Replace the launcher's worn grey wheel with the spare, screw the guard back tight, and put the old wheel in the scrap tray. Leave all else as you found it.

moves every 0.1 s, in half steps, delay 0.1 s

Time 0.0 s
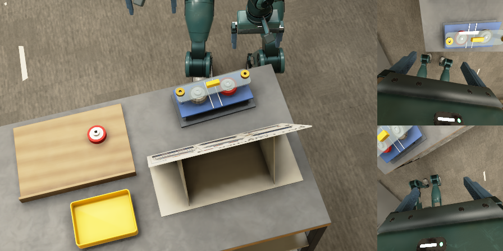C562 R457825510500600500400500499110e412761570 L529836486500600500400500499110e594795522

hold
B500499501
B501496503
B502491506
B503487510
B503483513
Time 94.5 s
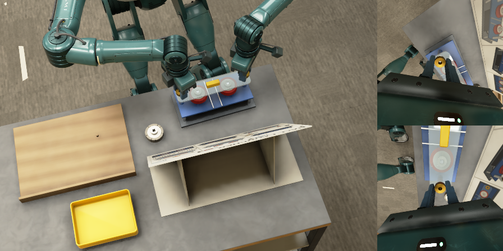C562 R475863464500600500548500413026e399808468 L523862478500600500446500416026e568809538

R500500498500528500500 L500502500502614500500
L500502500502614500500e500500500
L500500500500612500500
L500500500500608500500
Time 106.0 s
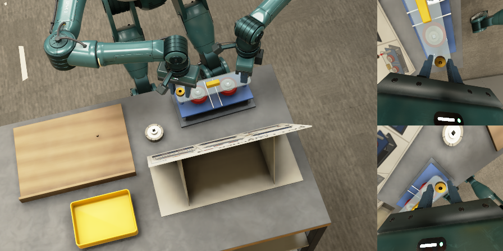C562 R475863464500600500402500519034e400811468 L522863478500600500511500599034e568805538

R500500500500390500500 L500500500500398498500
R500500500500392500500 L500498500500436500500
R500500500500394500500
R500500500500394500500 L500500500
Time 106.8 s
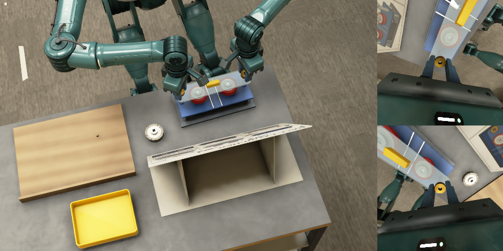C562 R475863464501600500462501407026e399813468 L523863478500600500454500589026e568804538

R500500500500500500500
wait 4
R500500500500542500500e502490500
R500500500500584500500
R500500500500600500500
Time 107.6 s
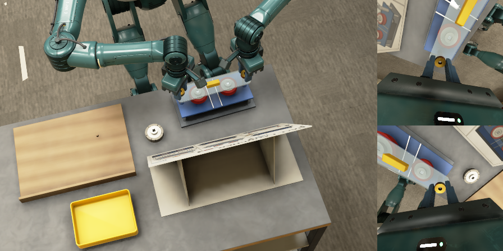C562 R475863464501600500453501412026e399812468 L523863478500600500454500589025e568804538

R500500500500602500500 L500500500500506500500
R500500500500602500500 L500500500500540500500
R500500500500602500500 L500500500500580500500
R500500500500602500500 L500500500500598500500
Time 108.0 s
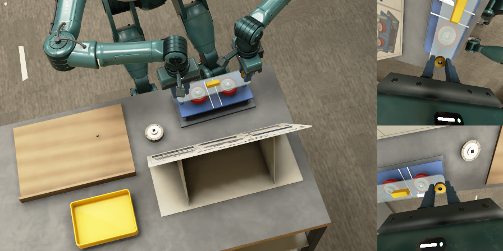C562 R475863464501600500406501467026e399811468 L522863478500600500465500594025e568805538

R500500500502602500500 L500500500500600500500
R502500500502604500500 L500500500500602500500
R502500500500602500500 L500500500500602500500
R502500500500600500500e502492500 L500500500500602502500e502500502
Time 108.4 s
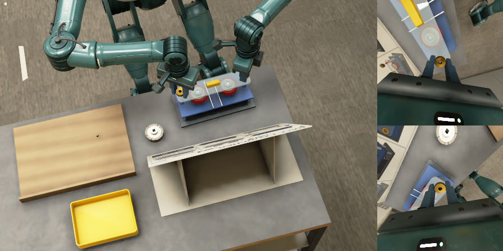C562 R474863464500600500413500549026e399812468 L522863478500600500545500589025e568806538

R502498500500602500500 L500500500500602502500
R502498500500602500500 L500500500500602500500
R502498500500602500500 L500500500500604500500
R502498500500602500500 L502500500500602500500
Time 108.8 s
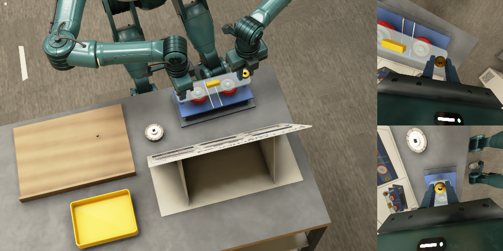C562 R474863464500600500470500595026e399811468 L522863478500600500594500533025e568807538

R504498500500602500500 L502500500500600500500
R504498499500602500500 L502500500500602502500
R504498499500602500500 L502500500500602502500
R502498498500602498500e502490500 L500500500500602500500e500500500
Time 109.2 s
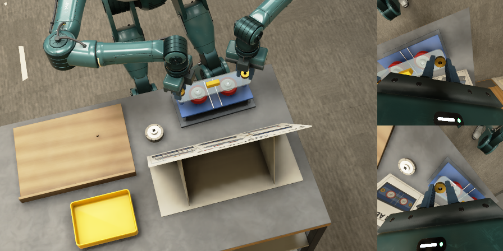C562 R474863464500600500543500590026e400810468 L522863478500600500592500460025e568808538

R502498498500602498500 L500500500500602500500
R502498498500602500500 L502500500500602500500
R500498500500606500500 L502498500500602500500
R500498500500604500500 L502498500500602500500
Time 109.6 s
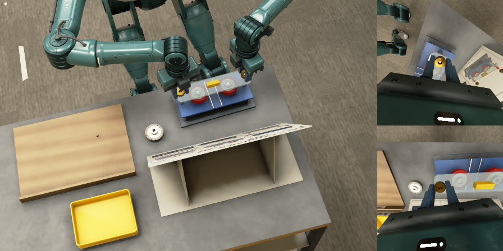C562 R475863464500600500593500537026e400809468 L522863478500600500539500408025e568809538

R502498500500604500500 L500498500500602500500
R502500500500606500500 L500500500500604500500
R502500502500600500500 L498500500500604502500e500498500
R502500500500578500500 L500500500500604500500
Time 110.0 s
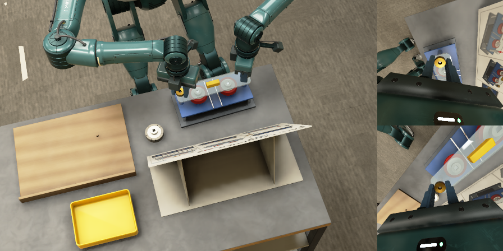C562 R475863464500600500596500472026e399809468 L523863478500600500477500403027e568810538

R502500498500554500500 L502500500500604500500
R502500498500528498500 L500500500500606500500
R502500500500510498500 L500500500500600500500
L500500500500578500500
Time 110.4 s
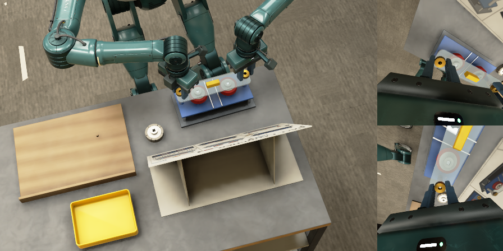C562 R475863464500600500576500435025e399809468 L523863478500600500412500453027e568810538

L500500500500554500500
L500500500500530500500
hold
hold
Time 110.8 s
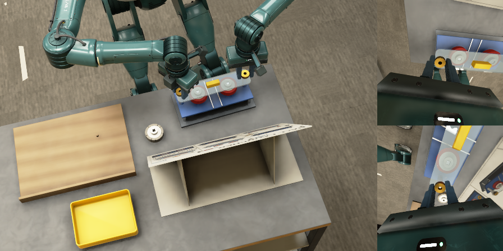C562 R475863464500600500576500435025e399809468 L523863478500600500401500484026e568810538

L500500500500530500500
L500500500500556500500
L500500500500542500500
L500500502500518500500
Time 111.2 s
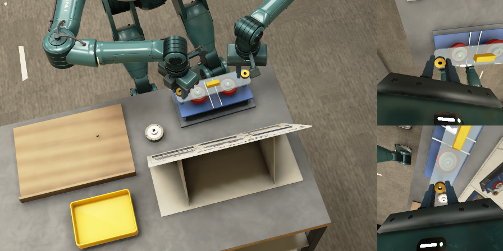C562 R475863464500600500576500435025e399809468 L523863478500600500400500504026e568811538

hold
hold
R502500500500530500500
R502500500500554500500
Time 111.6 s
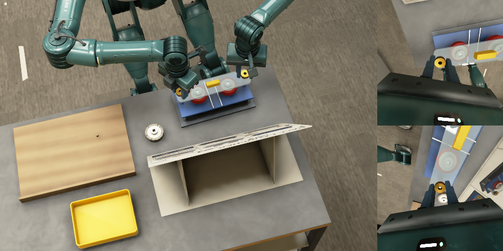C562 R475863464500600501574500433025e399809468 L523863478500600500401500511026e568811538

R500500498500544500500
hold
hold
hold
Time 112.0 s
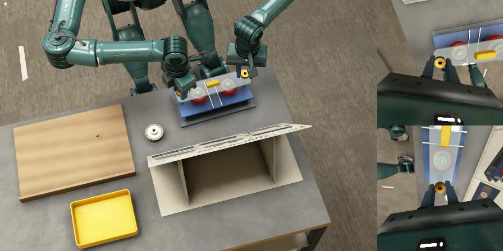C562 R475863464500600501556501417026e399809468 L523863478500600500401500511026e568811538

R500500498498502500518 L500500502502502500518
hold
hold
hold
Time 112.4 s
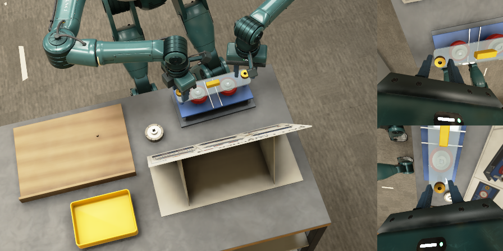C562 R475863464500600500555500417043e399809468 L522863478500600501401500512043e568811538

hold
hold
R500488500 L500486498
R500468502 L500462498
R489466491495486505529e502476502 L513442510500494500540
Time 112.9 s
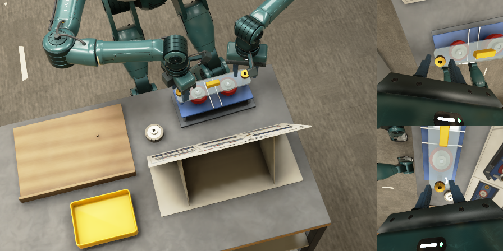C562 R475861464500600500555500417044e399808468 L523861478500600501401500512044e568810538

R469486474488460517500e496474503 L537434529500484500540
R453512458479438524500 L561442544500474500540e540472555
R442532447469422524500 L576454556500468500500e547478572
R441544440463418522500 L572468555500470500500e542484572
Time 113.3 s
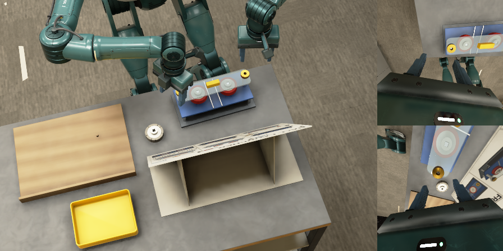C562 R467860457490599487580500440066e398804468 L532848485500600500400500498070e573805544

R445550439460416517500 L557478545500476500500e529492556
R454548446463422509500 L535486528502484500500
R465542457467434504500 L515494512
R475536471476454501500
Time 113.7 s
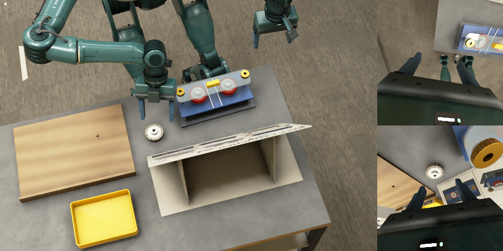C562 R456870445498590456600500495073e386806470 L542844493499600500402499482088e580803557

R488532486
R497524496
R500514498500500500500
R500508500
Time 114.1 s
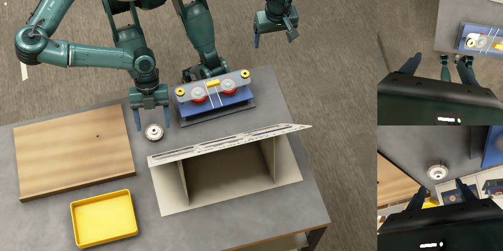C562 R454876443505586449600500510073e378810472 L542844493499600500402499482088e580803557

R500506500 L500500500
hold
hold
hold
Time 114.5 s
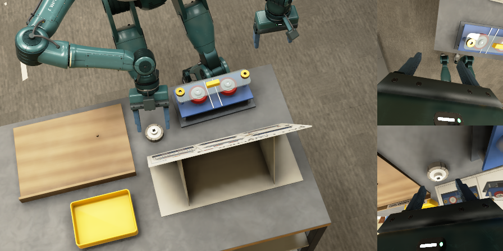C562 R454877442505586449600500510073e379811472 L542844493499600500402500482088e580803557

R500522502
R500544502
R498550502
R500538500
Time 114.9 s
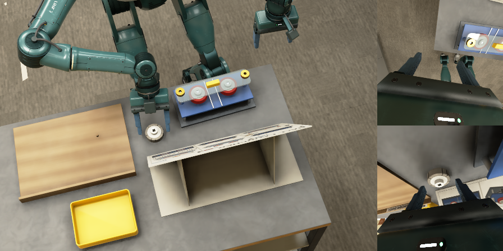C562 R454883443505586449600500510073e379813472 L542844493499600500402500482088e580803557

R500520500
hold
hold
R500500500500500500471
hold
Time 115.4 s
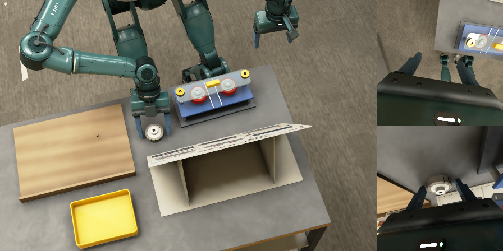C562 R454887443505586449600500510073e380816472 L542844493499600500402500482088e580803557

hold
hold
hold
hold
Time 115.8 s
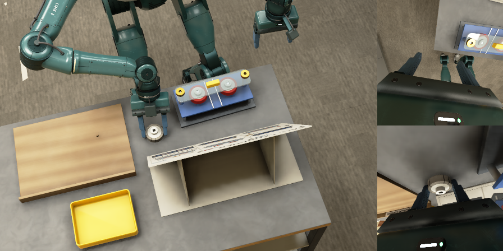C562 R454887443505586449600500510054e380816472 L542844493499600500402500482088e580803557

hold
hold
R497478496e494482499
R493452489e489470505
R490426481e481460508
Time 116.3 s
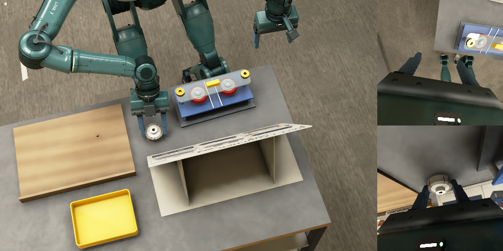C562 R453884442505586449600500510054e380814472 L542844493499600500402500482088e580802557

R487410474
R481400461
R476410451
R466434431
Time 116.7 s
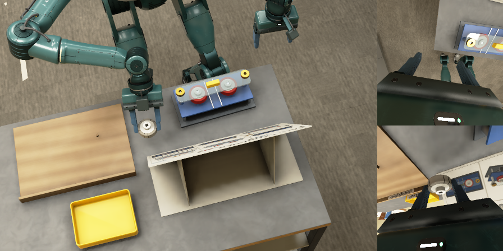C562 R450865435505586449600500510054e375806474 L542844493499600500402500482088e580802557

R458462414
R453484404
R452496401e494502503
R450500401e500502500
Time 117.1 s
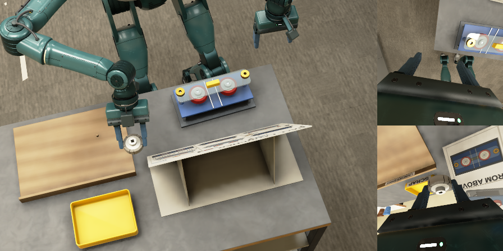C562 R441858417505586449600500510054e370804476 L542844493499600500402500482088e580802557

R450500399e509506495
R452500401e517510490
R453502404e526510487
R453506406
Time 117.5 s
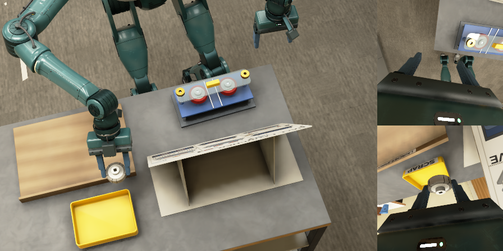C562 R431858396505586449600500510054e372805475 L542844493499600500402500482088e580802557

R455516410
R466542431
R478566453
R489564474
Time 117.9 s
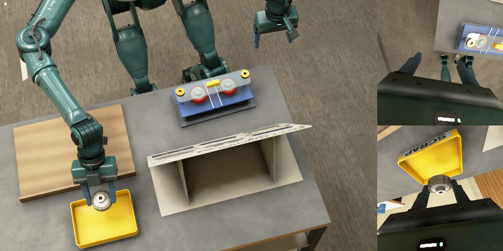C562 R422864379505586449600500510054e380809472 L542844493499600500402500482088e580803557

R497548492
R500528500
R500516500
R500508500
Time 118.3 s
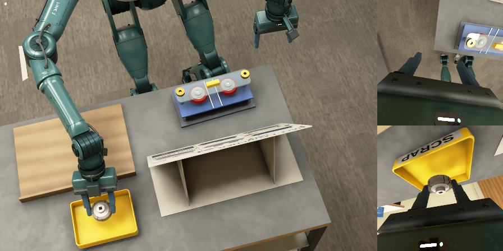C562 R421873376505586449600500510054e383815471 L542844493499600500402500482088e580803557

R502506500
hold
hold
hold
R500518502
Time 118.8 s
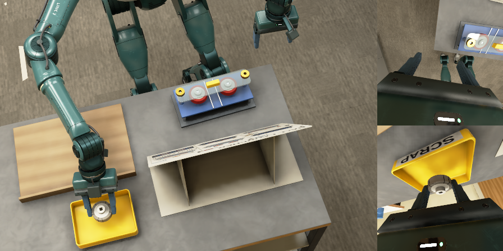C562 R421874376505586449600500510054e384815470 L542844493499600500402500482088e580803557

R500536502
R498548502
R498546502
R500538500
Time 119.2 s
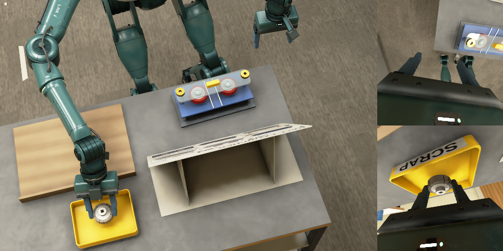C562 R421880377505586449600500510054e384818470 L542844493499600500402500482088e580803557

R500528500500500500514
hold
R500504502
hold
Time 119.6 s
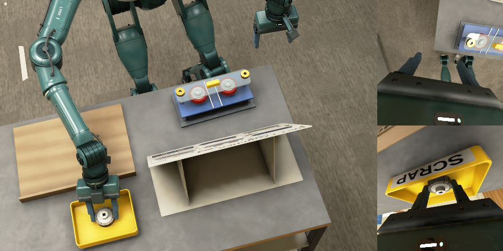C562 R421886377505586449600500510054e385821470 L542844493499600500402500482088e580803557

hold
hold
hold
hold
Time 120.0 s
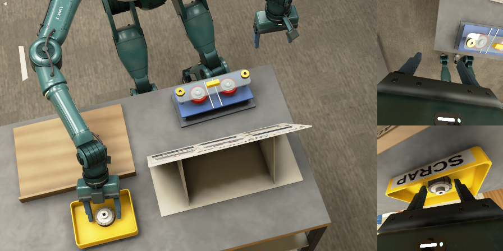C562 R421886377505586449600500510068e385821470 L542844493499600500402500482088e580803557

R500478504
R499452508500500500520
R498426518
R498414532
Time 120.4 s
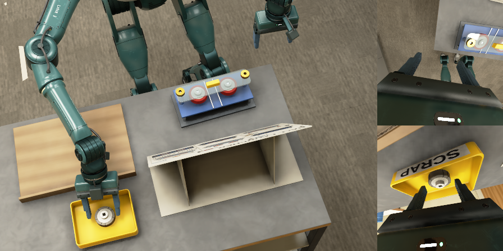C562 R421880378505586449600500510074e383819471 L542844493499600500402500482088e580803557

R496412550e443446523
R494420564
R494428568
R492438562
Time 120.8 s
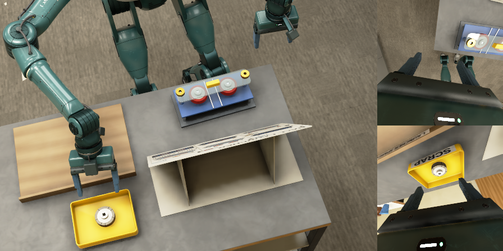C562 R420864388505585448600500510088e371808475 L543844493499600501402499482088e580803557

R494454546
R496468532
R500484516
R501490508
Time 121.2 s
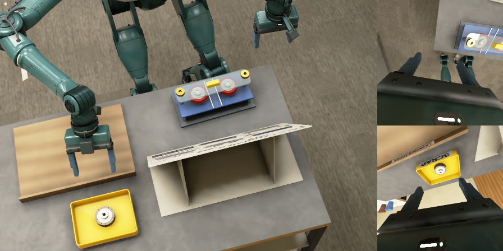C562 R419853398505586448600500510088e363805480 L542844493499600500402499482088e580803557

R499496506
R500498504
hold
hold
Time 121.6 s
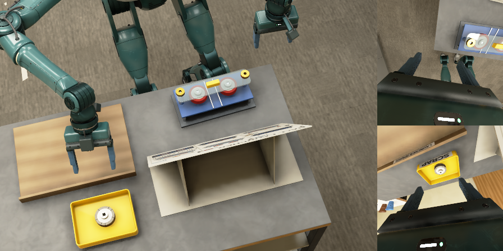C562 R419852399505586449600500510088e362804481 L542844493499600500402500482088e580803557

hold
hold
hold
hold
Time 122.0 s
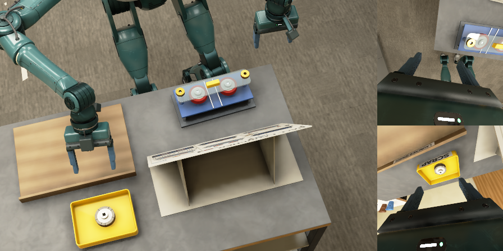C562 R419852399505586449600500510088e362804481 L542844493499600500402500482088e580803557

hold
hold
hold
hold
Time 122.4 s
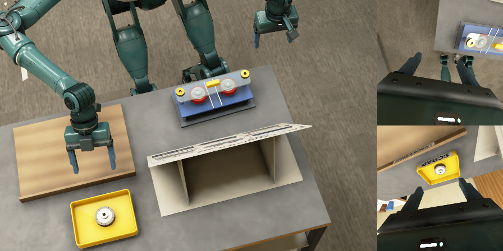C562 R419852399505586449600500510088e362804481 L542844493499600500402500482088e580803557

done
